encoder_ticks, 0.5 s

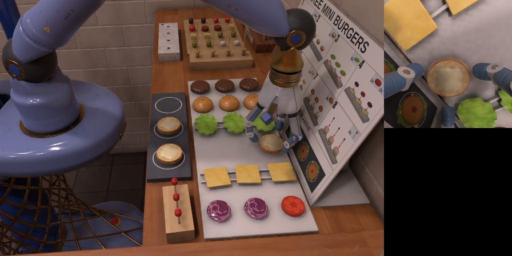R joints 12 43 10 76 -8 62 -127, 614 -51 943, 0 0 -100, -60 80 0, 65, tips 0 -41 147, 35 20 146, -36 20 147. Torso joints 530. Base. Camera 494 -612 1435, -9 76 -65, 99 10 -2
2179,2532,2162,2913,1962,2753,601,65,0,-41,147,35,20,146,-36,20,147,530,0,0,2048

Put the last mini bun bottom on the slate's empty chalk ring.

2179,2546,2161,2926,1959,2725,604,66,0,-41,147,35,20,147,-36,20,147,530,0,0,2048
